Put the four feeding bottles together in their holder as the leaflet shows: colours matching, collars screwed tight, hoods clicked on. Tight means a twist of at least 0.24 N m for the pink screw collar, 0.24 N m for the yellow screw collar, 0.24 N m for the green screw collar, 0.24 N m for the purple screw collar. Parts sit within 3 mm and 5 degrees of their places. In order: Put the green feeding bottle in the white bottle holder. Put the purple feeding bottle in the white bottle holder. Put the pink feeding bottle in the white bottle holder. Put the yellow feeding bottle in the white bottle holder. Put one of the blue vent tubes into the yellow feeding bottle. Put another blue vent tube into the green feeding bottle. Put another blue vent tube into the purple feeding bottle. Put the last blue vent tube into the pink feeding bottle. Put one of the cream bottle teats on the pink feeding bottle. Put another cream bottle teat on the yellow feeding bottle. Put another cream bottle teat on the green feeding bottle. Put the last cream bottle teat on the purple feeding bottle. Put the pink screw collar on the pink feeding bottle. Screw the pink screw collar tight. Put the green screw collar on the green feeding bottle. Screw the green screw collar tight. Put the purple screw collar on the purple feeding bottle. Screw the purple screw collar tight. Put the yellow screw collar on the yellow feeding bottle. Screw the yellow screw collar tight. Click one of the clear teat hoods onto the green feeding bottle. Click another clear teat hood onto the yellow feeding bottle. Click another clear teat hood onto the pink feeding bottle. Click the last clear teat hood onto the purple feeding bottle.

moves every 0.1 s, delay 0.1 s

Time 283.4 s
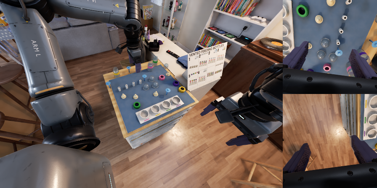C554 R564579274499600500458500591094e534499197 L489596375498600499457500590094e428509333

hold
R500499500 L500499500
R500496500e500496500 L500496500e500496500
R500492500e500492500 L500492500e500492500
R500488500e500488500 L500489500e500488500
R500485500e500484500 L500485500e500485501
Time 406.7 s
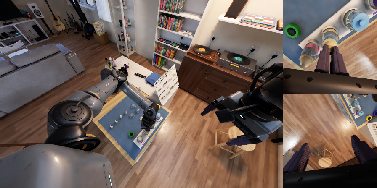C554 R565580273499600500459500591094e535500197 L514703307500600502600500502009e464602352

hold
hold
L500498501
L500497501
L500496500
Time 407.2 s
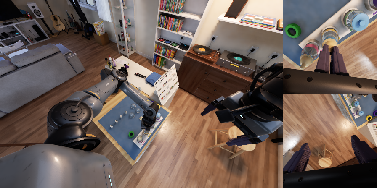C554 R565580273499600500459500591094e535500197 L514702307500600502600500503009e464602352

L500497500
L500498501
L500499500
hold
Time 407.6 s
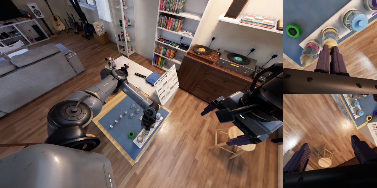C554 R565580273499600500459500591094e535500197 L514701307500600502600500503009e464602352

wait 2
L500501501
L501503501
L500505500
L500506500
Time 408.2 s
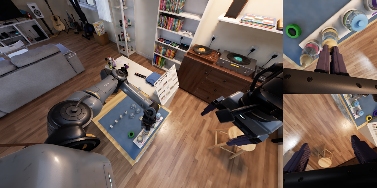C554 R565580273499600500459500591094e535500197 L515702307500600502600500502009e464602352

L500506500501500500500
L500505500
L500505500
L499506500
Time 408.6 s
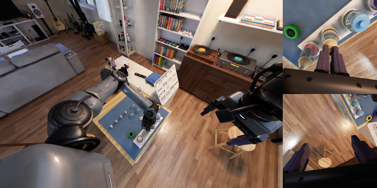C554 R565580273499600500459500591094e535500197 L515704307500600503600500502009e465603351

L499506500
L500500500
hold
hold
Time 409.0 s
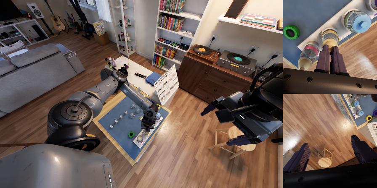C554 R565580273499600500459500591094e535500197 L514705307500600503600500502009e464604351

hold
hold
hold
L500500500500500500528
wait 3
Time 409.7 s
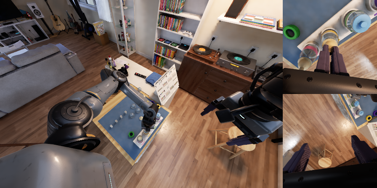C554 R565580273499600500459500591094e535500197 L515705308500600503600500502022e465604351

hold
hold
hold
L500493500
L499485500
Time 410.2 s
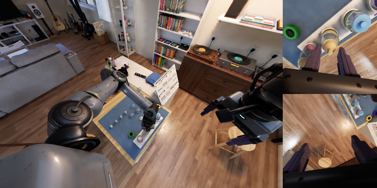C554 R565580273499600500459500591094e535500197 L514705307499600503600500502037e465603351

L499480502
L498479505
L496486512
L493497520
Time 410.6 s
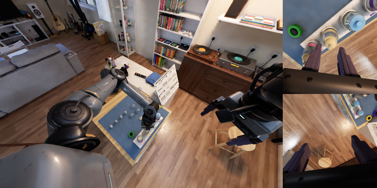C554 R565580273499600500459500591094e535500197 L514696309500600503600500502037e462599354

L491509527
L490519532499500500500
L488527534
L488531536
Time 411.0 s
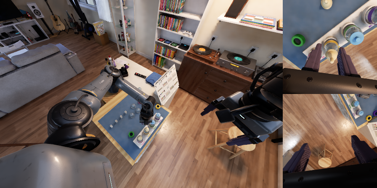C554 R565580273499600500459500591094e535500197 L510700320499600502600501502037e455597355

L488533534
L488532531
L490528525
L493523520
